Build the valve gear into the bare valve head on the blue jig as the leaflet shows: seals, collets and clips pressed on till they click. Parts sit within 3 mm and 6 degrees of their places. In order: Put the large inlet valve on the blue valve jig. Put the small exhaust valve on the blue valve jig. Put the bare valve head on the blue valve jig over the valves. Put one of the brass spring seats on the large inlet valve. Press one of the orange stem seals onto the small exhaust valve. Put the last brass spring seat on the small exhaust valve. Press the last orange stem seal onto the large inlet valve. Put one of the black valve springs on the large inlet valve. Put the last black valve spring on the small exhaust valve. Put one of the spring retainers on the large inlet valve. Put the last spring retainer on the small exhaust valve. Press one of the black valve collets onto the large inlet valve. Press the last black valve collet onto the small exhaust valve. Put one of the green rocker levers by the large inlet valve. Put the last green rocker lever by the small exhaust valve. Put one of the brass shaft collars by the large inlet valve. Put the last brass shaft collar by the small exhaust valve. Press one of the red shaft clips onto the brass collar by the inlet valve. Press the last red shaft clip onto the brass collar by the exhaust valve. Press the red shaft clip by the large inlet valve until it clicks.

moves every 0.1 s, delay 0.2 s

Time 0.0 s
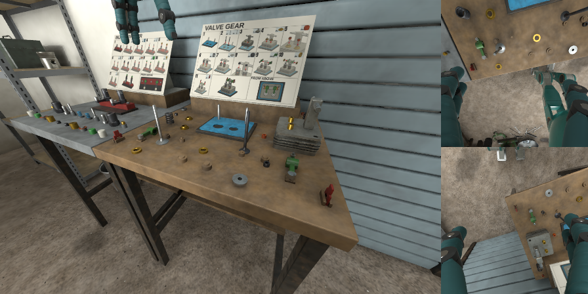C531 R539480281500600500423500563126t500425646i512574647m488574647e593446236 L465494334499600500577500437126t500575645i512426647m488426647e397431304 E540531

hold
R499495499 L500495500e499496498
R498485498501500499500e493496499 L499485499501500499500e499482491
R498477498502500499500e488492496 L498477498502500499500e502462483
R499479499e487490491 L499479499e509451479
R501489500e488496492 L500489500e515458483
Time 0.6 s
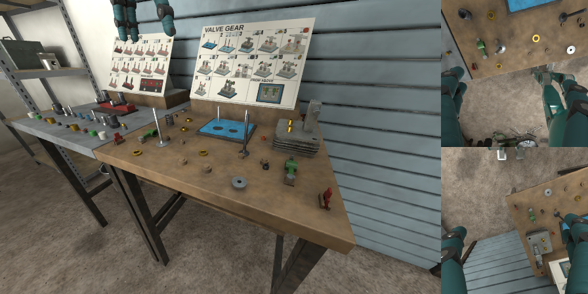C532 R538479280501600502423500563126t500425646i512574647m488574647e590449234 L464492333500600501578500437126t500575645i512426647m488426647e397428300 E540531

R503503503498500501500e493509499 L501502502498500501500
R503507504498500501500e498511503 L501507502498500501500
hold
L500498500
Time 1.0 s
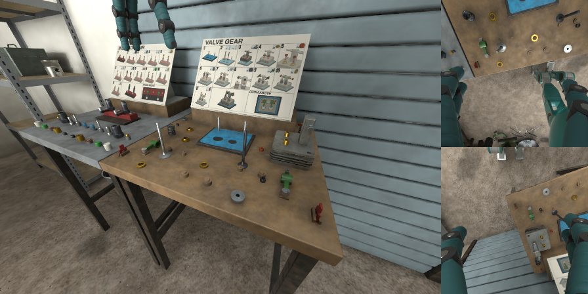C531 R538485281500600500423500563126t500425646i512574647m488574647e586457233 L464498333499600499577500437126t500575645i512426647m488426647e402423296 E540531

hold
R500499498500500500500
B501502502
L500500501 B504507506
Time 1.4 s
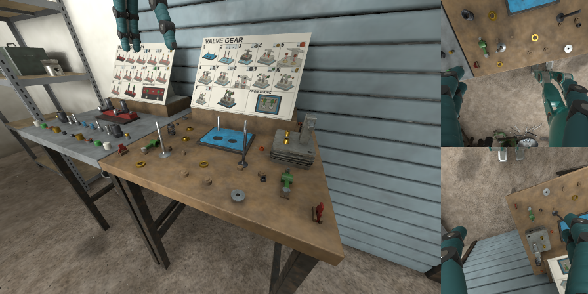C531 R538484281500600500423500563126t500425646i512574647m488574647e587456233 L464497333499600500577500437126t500575645i512426647m488426647e402423296 E540531

B507513510
B509519514
B511524518
B513528521
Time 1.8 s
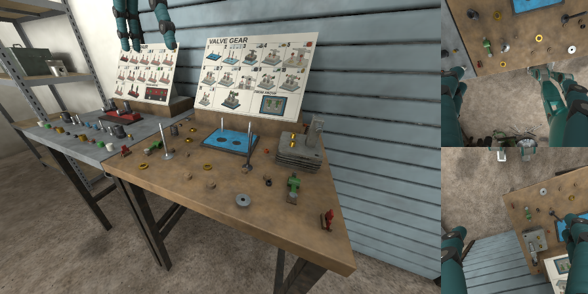C531 R538484281500600500423500563126t500425646i512574647m488574647e586456233 L464497333499600500577501437126t500575645i512426647m488426647e402423296 E540531

B515531524
B517534527
B517536528
B518537528
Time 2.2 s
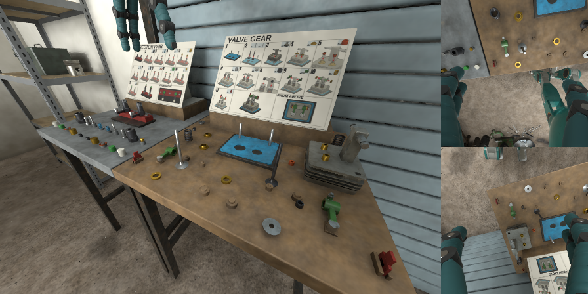C531 R538484281500600500423500563126t500425646i512574647m488574647e586456233 L464497333499600500577500437126t500575645i512426647m488426647e402423296 E540531

R499500501 B517536528
B517535528
B516533526
B515531524
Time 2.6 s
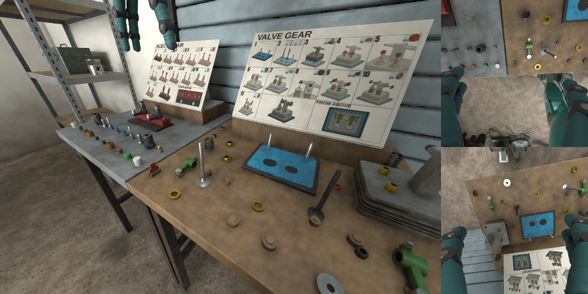C531 R538484281500600500423500563126t500425646i512574647m488574647e586456233 L464497333500600500577500437126t500575645i512426647m488426647e402423296 E540531

B513528521
B511523518
B509518514
B507513510
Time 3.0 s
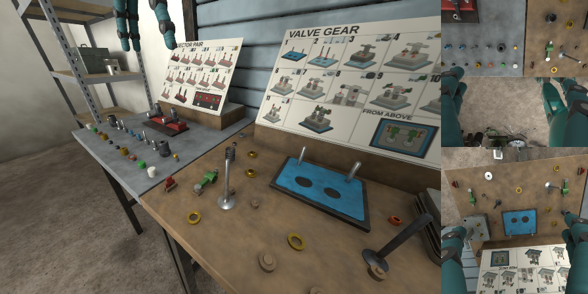C532 R538484281500600500423500563126t500425646i512574647m488574647e587456233 L464497333500600500577500437126t500575645i512426647m488426647e402423295 E540531

B504508506
hold
hold
hold
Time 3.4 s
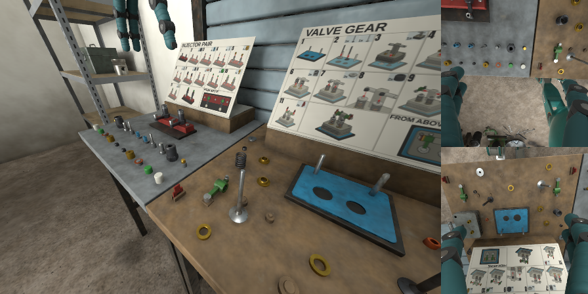C532 R538484281500600500423500563126t500425646i512574647m488574647e587456233 L464497333500600500577500437126t500575645i512426647m488426647e402423295 E540531

hold
hold
hold
hold
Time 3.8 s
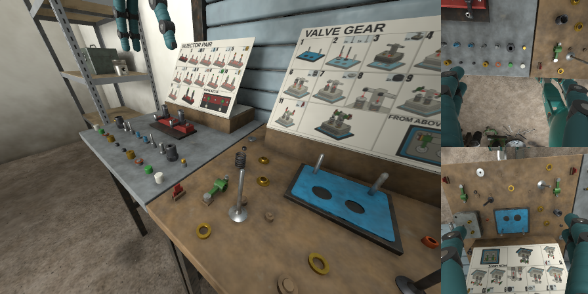C531 R538484281500600500423500563126t500425646i512574647m488574647e586456233 L464497333499600500577500437126t500575645i512426647m488426647e402423296 E540531

hold
E495501
E474506
E441513
E409520
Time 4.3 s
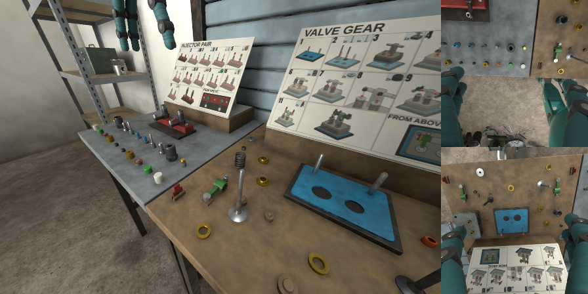C532 R537484282500600500421500561126t500425646i512574647m488574647e586456236 L461497332499600500579500439126t500575645i512426647m488426647e400423293 E538532

E387524
E384525
E399521
E431514
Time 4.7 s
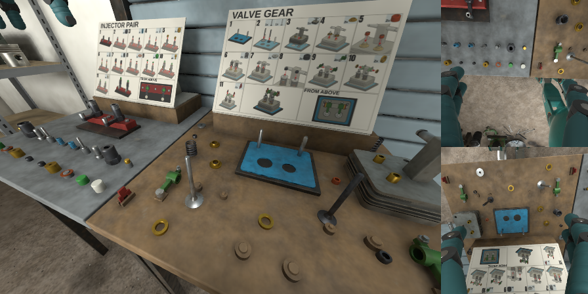C537 R510481292500600500403500523126t500425646i512574647m488574647e575454270 L421495307500600500597500477126t500575645i512426647m488426647e381421246 E514537

hold
hold
hold
hold
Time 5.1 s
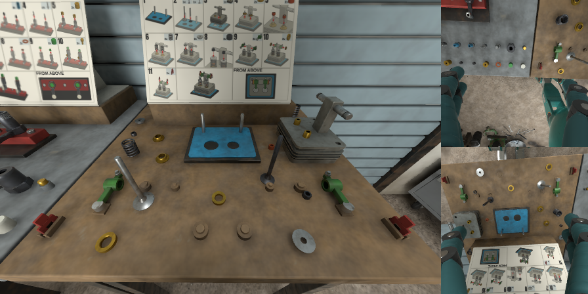C540 R495480293500600500400500499126t500425646i512574647m488574647e562453287 L404494286500600500600500501126t500575645i512426647m488426647e380420217 E500540

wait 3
L501500500
L503500500500498498500
L507501500501495495500
L511501501501492492500e497502497
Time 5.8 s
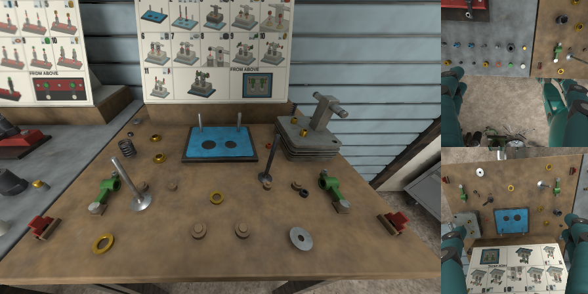C540 R494480293500600500400500499126t500425646i512574647m488574647e562453287 L405494286501600499600499502126t500575645i512426647m488426647e380420217 E500540

L515500501501490489500e498501496
L519498502501487486500e497502495
L523497503500483483500e495505495
L527494505500480480500e494506495
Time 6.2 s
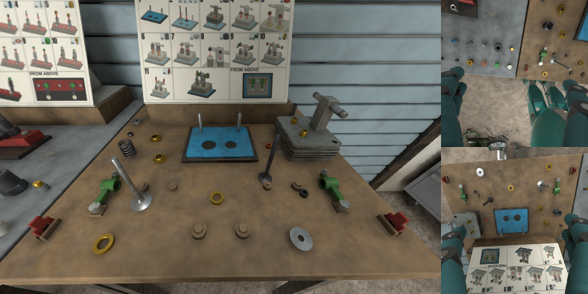C540 R494480293500600500400500499126t500425646i512574647m488574647e562453287 L411494286516599503597484517126t500575645i512426647m488426647e379421215 E500540

L529492507499477478500e493507494
L530487509498474475500e492508493
L530483512495472472500e491510493
L529477515493470469500e491511493
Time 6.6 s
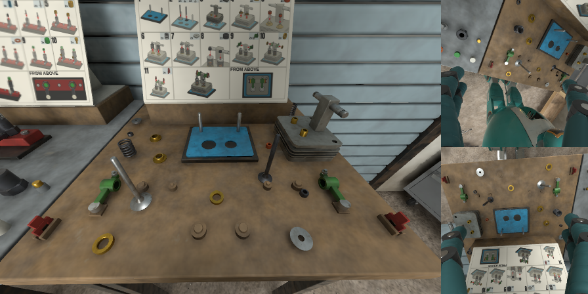C540 R494480293500600500400500499126t500425646i512574647m488574647e562453287 L424490290544589512576456548126t500575645i512426647m488426647e376423213 E500540

L526474518490468467500e491512494
L522469521487467464500e490513494
L516467524484466462500e490514495
L508467527481466460500e490515495
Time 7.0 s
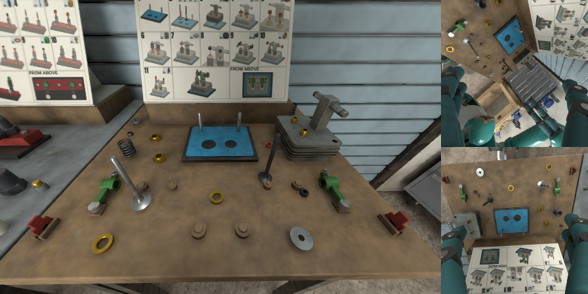C540 R494480293500600500400500499126t500425646i512574647m488574647e562453287 L437478298572563530518442579126t500575645i512426647m488426647e373428210 E500540

L501469529478467458500
L494472531475468457500
L487477531472469456500
L482485530470470455500
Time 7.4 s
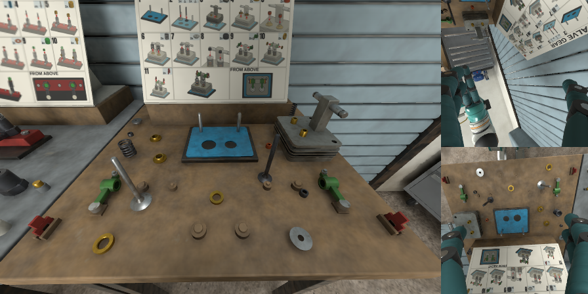C540 R494480293500600500400500499126t500425646i512574647m488574647e562453287 L438463311579528555448481584126t500575645i512426647m488426647e369434209 E500540

L479494528468472454500
L477504527466474454500
L479514523465476456500
L482523519463477457500
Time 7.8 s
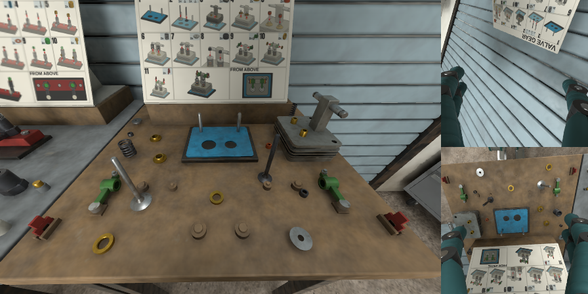C540 R494480293500600500400500499126t500425646i512574647m488574647e562453287 L428460324563511577433558546126t500575645i512426647m488426647e366441209 E500540

L487530513463479459500
L494535508463481461500
L500540502462483464500
L506541495463485467500e499509511
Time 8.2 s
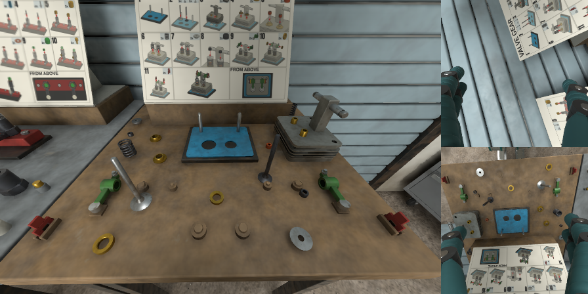C540 R494480293500600500400500499126t500425646i512574647m488574647e562453287 L422475330545526586487597477126t500575645i512426647m488426647e364448213 E500540

L512541489464486470500e500507511
L516538484465488474500e500508511
L519535481466490477500e499508510
L520530478469491480500e500508509
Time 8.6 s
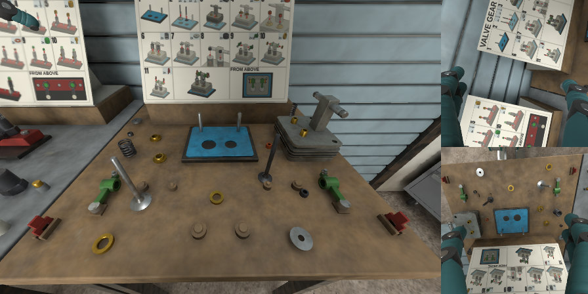C540 R494480293500600500400500499126t500425646i512574647m488574647e562453287 L426491325544547576530572438126t500575645i512426647m488426647e363452217 E500540

L520527477471492483500e501508510
L520522477474494486500e502505510
L518517479477496489500e501502508
L516512481480497491500
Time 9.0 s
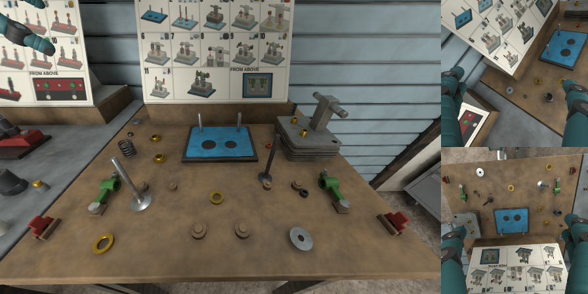C540 R494480293500600500400500499126t500425646i512574647m488574647e562453287 L435503315552564557553529420126t500575645i512426647m488426647e363455221 E500540

L513510484484497493500
L509506488489498496500
R500500500 L506504492493499497500
L503502496496500498500
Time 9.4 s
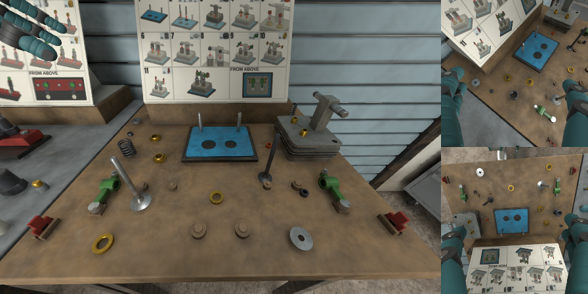C540 R494480293500600500400500499126t500425646i512574647m488574647e562453287 L441507308557570544558504419126t500575645i512426647m488426647e364456223 E500540

hold
L500500500
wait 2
R503504500500502502500t500507500i500493500m500493500e507501499 L501502499501500500500t500492500i500508500m500508500
R506509500500504504500t500512500i500488500m500488500e516503499 L502504497502500498500t500488500i500512500m500512500
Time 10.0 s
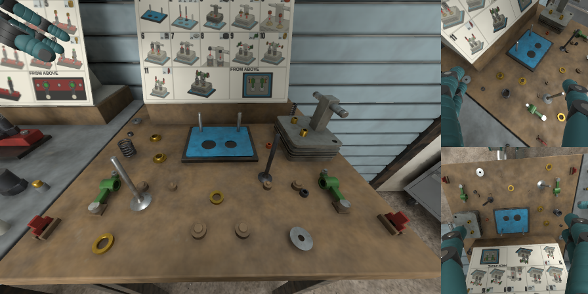C540 R494480293500600500400500499126t500425646i512574647m488574647e562453287 L442508307558570541558500419126t500575645i512426647m488426647e364456224 E500540

R511515501499507507500t500511500i500489500m500489500 L504507494503500496500t500489500i500511500m500511500
R515521502499511510500t500509499i500490499m500490499 L505511491504500494500t500491500i500511500m500511500
R518522502498513513500t500507500i500489500m500489500 L505512490505500493500t500493500i500511500m500511500
R519522501497514514500t500506500i500489500m500489500 L504512489506500492500t500494500i500511500m500511500
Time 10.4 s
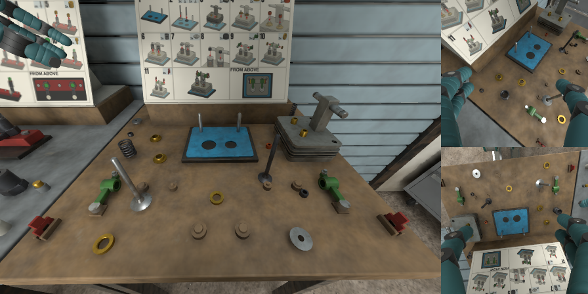C540 R497485293492600500401492507108t500437646i512562647m488562647e572458287 L443510305561567543558500419108t500563646i512438647m488438647e363456221 E500540

R519522502497515515500t500506500i500488500m500488500 L503512488506500491500t500494500i500511500m500511500
R517520502496514515500t500507500i500489500m500489500 L502512488506500490500t500494500i500511500m500511500
R515518501495512513500t500507500i500489500m500489500 L501511489506500491500t500493500i500511500m500511500
R513516501495512512500t500508500i500488500m500488500 L501511490506500492500t500492500i500511500m500511500e495521487
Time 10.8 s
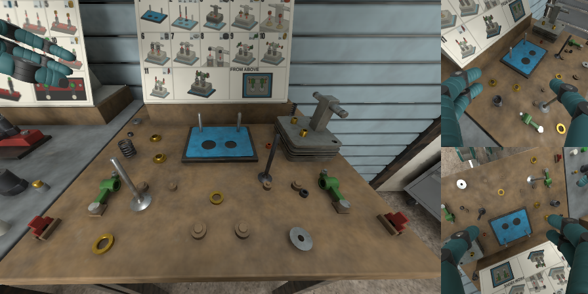C540 R505495294471596500408472529086t500445646i512548647m488548647e591472282 L445515300568555549558500419087t500555646i512451647m488451647e362457216 E500540

R514516501495512512500t500508500i500488500m500488500 L501511490506500492500t500491500i500512500m500512500e495530484
R515517501494512514500t500509500i500488500m500488500 L501511490507500491500t500491500i500512500m500512500e495543477
R515519501492512515500t500509500i500488500m500488500 L500512489507500490500t500491500i500512500m500512500e497554469
R515518501491512515500t500510500i500489500m500489500 L499512488507500490500t500491500i500511500m500511500e503559466
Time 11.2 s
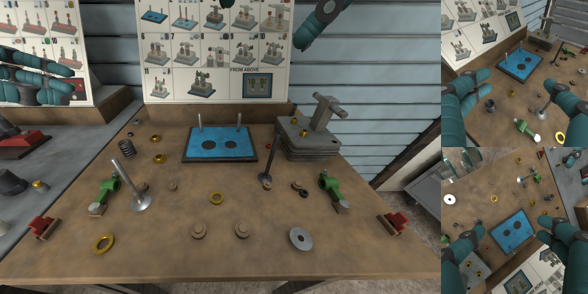C540 R511502294453588500422459547063t500454646i512535647m488535647e604483273 L446519296574541553559500419064t500546646i512465647m488465647e360470209 E500540

R515517502491512514500t500512500i500494500m500494500 L499512488507500490500t500489500i500506500m500506500e510562464
R515518502491512514500t500512500i500496500m500496500 L500513488507500490500t500488500i500505500m500505500e516561464
R515519501490511515500t500512500 L501514487507500491500t500487500e522557465
R516519501488511516500t500502499i500496499m500496499 L501514487507500491500t500497499i500504499m500504499
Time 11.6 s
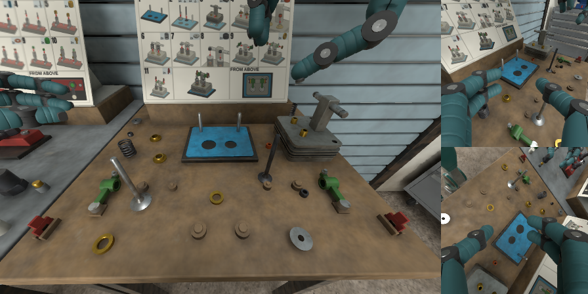C540 R517509295435576499442452565040t500467646i512524647m488524647e616495260 L446524291579524557559500419041t500534646i512476647m488476647e364496194 E500540

R516519502487511516500t500503500i500499500m500499500 L502514487506500492500t500496500i500501500m500501500
R515520502488509515500t500503500 L502514487504500493500t500497500
R514519502488508515500t500504500i500501500m500501500 L502513488503500495500t500496500i500499500m500499500
R514519501487508515500 L502513488
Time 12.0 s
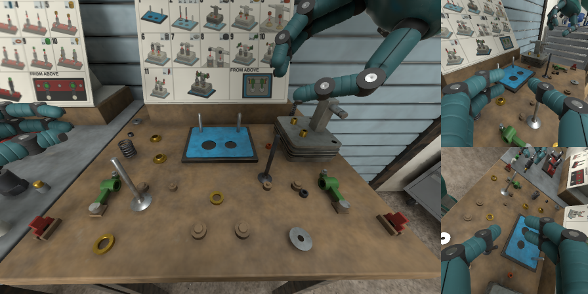C540 R523517296419559499465454582030t500473646i512521647m488521647e622506245 L447530286581508559559500419030t500526646i512479647m488479647e375514181 E500540

R514520501486507515500 L502512489501500499500
R514520501486506515500 L502512489
R514522502486505514500 L503512489
R515523502486505514500 L504512489
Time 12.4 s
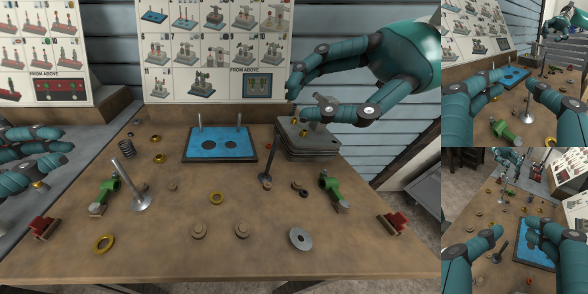C540 R529525296408539498484466593028t500477646i512522647m488522647e622516234 L447535281581503559559500419028t500523646i512478647m488478647e380519175 E500540

R514524502486504515500 L506512491
R513525502486503515500 L508512493
R507525502487502513500 L510510497
R499522502489501510500 L512508501
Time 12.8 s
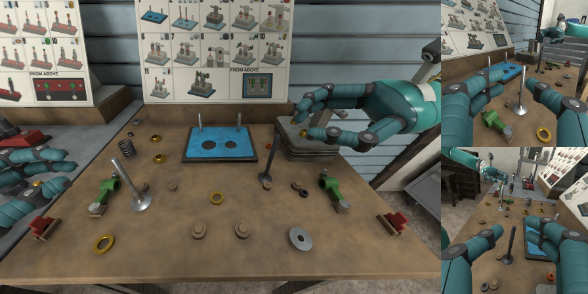C540 R535535297402518499496485599028t500477646i512522647m488522647e616525227 L449540276581504559559501419028t500523646i512478647m488478647e384521171 E500540

R493516501492500507500 L512505504
R491509500496500504500 L510502505
R493503500 L506500504e497500508
hold
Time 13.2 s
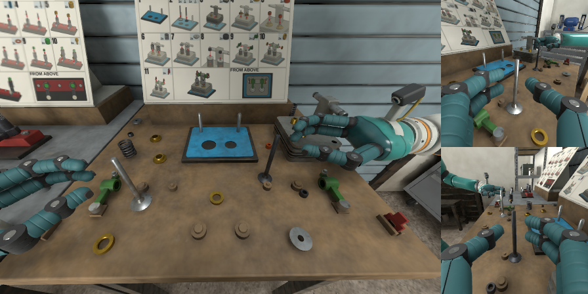C540 R535543297400504498498499600028t500477646i512522647m488522647e611531227 L454543277581503559559500419028t500523646i512478647m488478647e385524173 E500540

R499500500500500500500
R500500500 L500501500
hold
R499500500 L501500501
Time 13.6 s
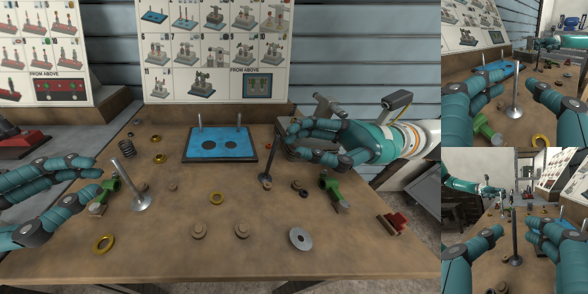C540 R533543297400503498498500600028t500477646i512522647m488522647e610531227 L455543278581504559559500419028t500523646i512478647m488478647e384524174 E500540

R497501500 L503500501
R492502500499500500500 L507500503499501500500
R486502501 L512501506
R483502501 L514501508
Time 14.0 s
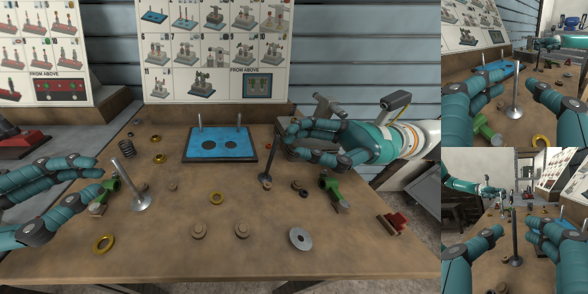C540 R532543297400503498498500600028t500477646i512522647m488522647e609532227 L456543278581504559559500419028t500523646i512478647m488478647e384524176 E500540

R484502500 L513501508
R488501499t500505500i500495500m500495500 L510500507t500494500i500505500m500505500
R493500500e501500501 L506500504
R497500500t500505500i500495500m500495500 L502500502t500494500i500505500m500505500
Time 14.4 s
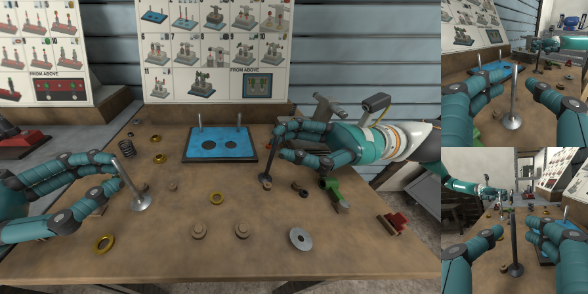C540 R526544297400503498498501600028t500477646i512522647m488522647e607533228 L462544281581504558558500419027t500523646i512478647m488478647e385526181 E500540

Rt500505500i500495500m500495500 Lt500494500i500505500m500505500
Rt500505500i500495500m500495500 Lt500494500i500505500m500505500
Rt500505500i500495500m500495500 Lt500494500i500505500m500505500
Rt500505500i500495500m500495500 Lt500494500i500505500m500505500
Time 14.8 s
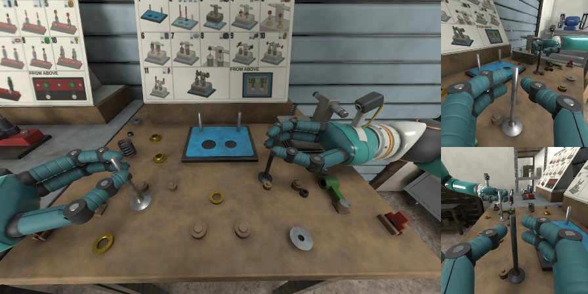C540 R524544297400503498498500600015t500483646i512516647m488516647e607533229 L463543282581504558558500419013t500515646i512484647m488484647e384526182 E500540

Rt500505500i500495500m500495500 Lt500494500i500505500m500505500
Rt500505500i500495500m500495500 Lt500499500i500503500m500505500
Rt500500499i500499500m500498500 Lt500496498i500503499m500503499
R500499500t500504498i500497499m500498499 L500499500t500493496i500505497m500505497
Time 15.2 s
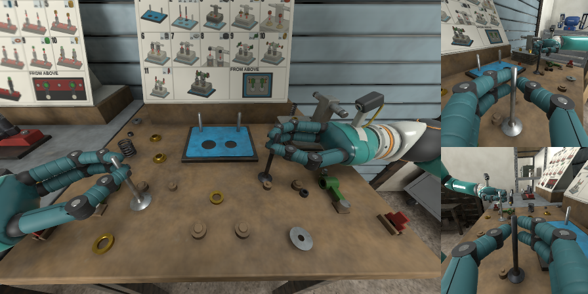C540 R524544297400503498498500600005t500488646i512511647m488511647e607533229 L463543282581504558558500419005t500510647i512488647m488488647e384526182 E500540

R500496500t500508496i500495497m500495497 L500496500t500489495i500506497m500506497
R500491500t500510496i500494497m500494497 L501492500m500506497
R500487500i500494497 L501487500i500507498m500507498
R500487500m500494498 L500487500m500507497
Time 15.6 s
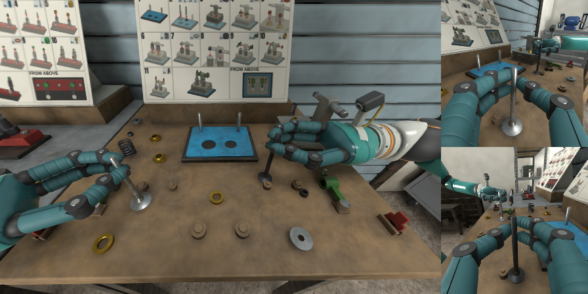C540 R524543297400503498498500600003t500489645i512510646m488510646e608532229 L463542282581504558558500419003t500509646i512489646m488489647e383525182 E500540

R500490500 L500490500
R500494499 L500494500
hold
R500499500
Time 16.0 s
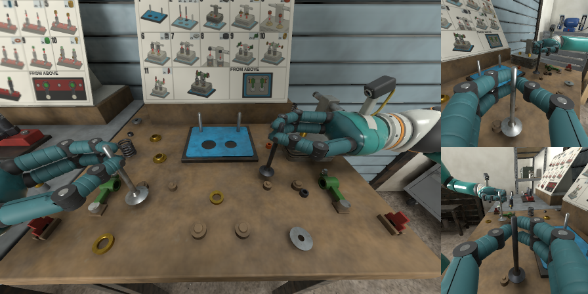C540 R524538297400503498498500600003t500490645i512509646m488510647e609531229 L463537282581504558558500419003t500509646i512489647m488489647e381523183 E500540

hold
hold
R497496503500503500500
R494491507500507499500
R489487513500512499500
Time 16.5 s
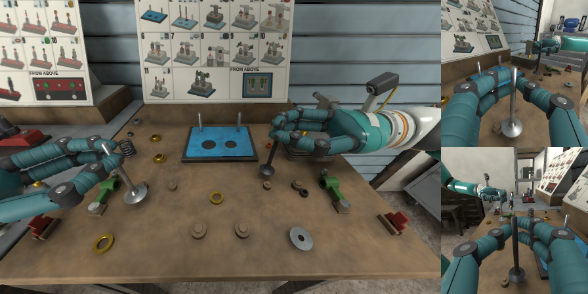C540 R524537298400503499499500600003t500490645i512509646m488510647e609531228 L463537282581504558558500419003t500509646i512489647m488489647e381523183 E500540

R485486519500516499500
R482489521500518500500
R482493522500519500500
R482496522500519499500
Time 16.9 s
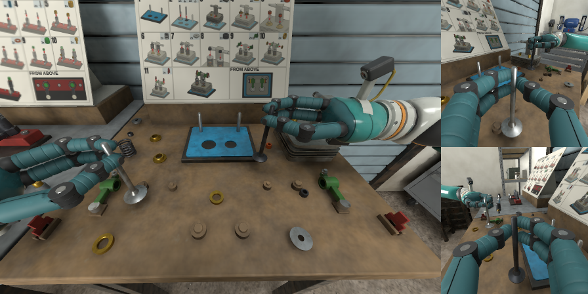C540 R519532305402505518518500598002t500490645i512509646m488510647e609532227 L463537282581504558558500419003t500509646i512489647m488489647e381523183 E500540

R481497523500519499500
R482503523500518499500
R484508521500516499500e502490518
R489510514500511500500e500494513
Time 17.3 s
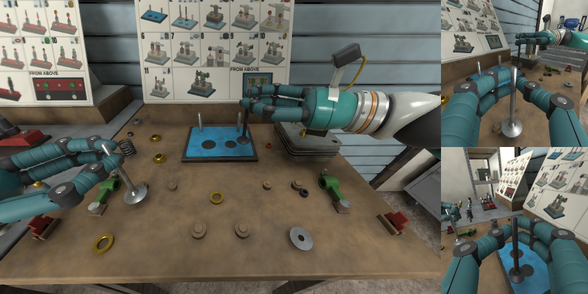C540 R511530315410505544544500590002t500490645i512509646m488510647e607532230 L463537282581504558558500419003t500509646i512489647m488489647e381523183 E500540

R494509508500506500500e496501504
Rm500493497
R500501501500501500500
hold
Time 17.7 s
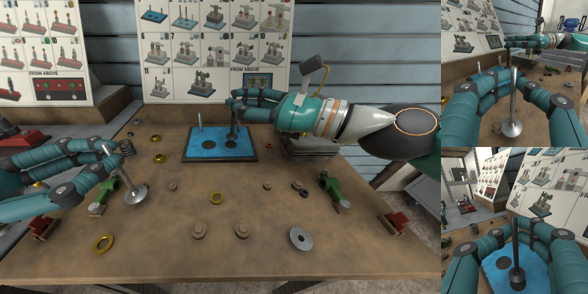C540 R507534320417505556556500583002t500490645i512509646m488510647e606531233 L463537282581504558558500419003t500509646i512489647m488489647e381523183 E500540

R500501500
R500501500
R500503500
R500506500501500500500
